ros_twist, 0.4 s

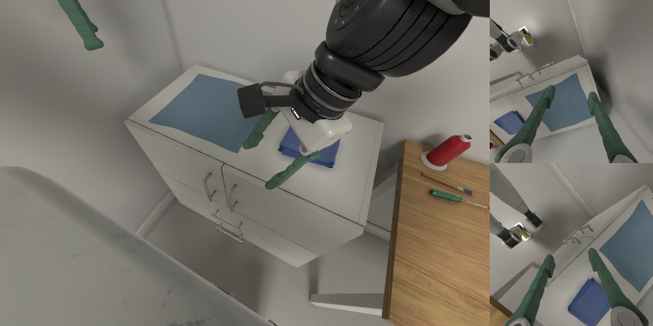R 420 100 978, -9 33 -94, 53 81 24, 73. L 474 547 1089, 3 -2 -100, 52 86 0, 71. Camera 222 34 1276, 50 26 -83, 47 -88 0

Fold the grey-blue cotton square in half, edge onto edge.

right_twist: {linear: {x: 0.082, y: 0.087, z: -0.055}, angular: {x: 0.24, y: 0.25, z: -0.60}}
right_gripper: {position: 0.051}
left_twist: {linear: {x: 0.035, y: -0.002, z: -0.109}, angular: {x: 0.01, y: -0.03, z: -0.63}}
left_gripper: {position: 0.048}
